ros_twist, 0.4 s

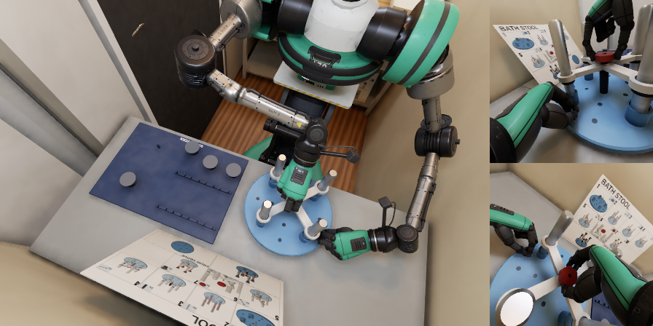R 441 82 132, -1 4 -100, 100 3 -1, 36, tips 13 20 125, 24 72 125, 6 70 125, -10 43 56, -22 42 51. L 472 202 38, -13 -54 -83, -74 61 -29, 0, tips 16 -45 123, 23 -51 125, 6 -48 123, -10 -43 56, -22 -42 51. Base. Camera 715 37 804, -42 -17 -89, -43 90 2

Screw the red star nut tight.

right_twist: {linear: {x: 0.000, y: -0.004, z: 0.002}, angular: {x: -0.03, y: 0.06, z: -1.89}}
right_gripper: {position: 0.021}
right_thumb: {thumb_x: 0.003, thumb_y: 0.002, thumb_z: -0.002}
right_index: {index_x: 0.000, index_y: 0.000, index_z: 0.000}
right_middle: {middle_x: 0.000, middle_y: 0.000, middle_z: 0.000}
right_ring: {ring_x: 0.000, ring_y: -0.001, ring_z: -0.002}
right_little: {little_x: 0.000, little_y: 0.000, little_z: 0.000}
left_twist: {linear: {x: 0.000, y: 0.000, z: 0.000}, angular: {x: 0.00, y: 0.00, z: 0.00}}
left_gripper: {position: 0.000}
left_thumb: {thumb_x: 0.000, thumb_y: 0.000, thumb_z: 0.000}
left_index: {index_x: 0.000, index_y: 0.000, index_z: 0.000}
left_middle: {middle_x: 0.000, middle_y: 0.000, middle_z: 0.000}
left_ring: {ring_x: 0.000, ring_y: 0.000, ring_z: 0.000}
left_little: {little_x: 0.000, little_y: 0.000, little_z: 0.000}
cmd_vel: {linear: {x: 0.000, y: 0.000}, angular: {z: 0.000}}
